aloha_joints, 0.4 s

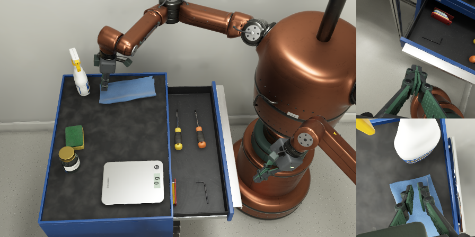R joints 42 85 -22 95 78 -96 57, 592 -619 148, 14 -15 -98, -63 -77 3, 14. L joints 62 59 -39 144 72 -94 54, 514 114 163, 35 -25 -90, -57 -82 0, 0. Torso joints 302. Camera 1183 295 1369, -45 -38 -81, -67 74 2
[1.084, 1.035, -0.682, 2.509, 1.260, -1.638, 0.951, 0.00, 0.730, 1.477, -0.384, 1.660, 1.363, -1.675, 0.997, 0.10, 0.302]

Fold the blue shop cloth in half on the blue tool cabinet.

[1.082, 1.036, -0.681, 2.509, 1.260, -1.636, 0.949, 0.00, 0.748, 1.432, -0.440, 1.659, 1.297, -1.691, 1.016, 0.10, 0.302]
